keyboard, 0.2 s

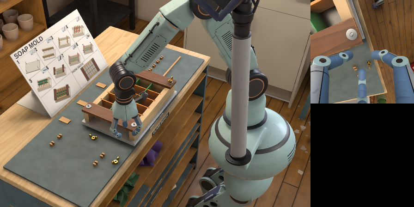R -92 1054 1047, 1 100 2, 19 2 -98, 43, tips 0 -29 146, 26 14 147, -26 15 147. Base. Camera 1168, 1 66 75, 100 -1 0

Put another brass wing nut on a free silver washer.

> a20 f23 s35 q20 x1
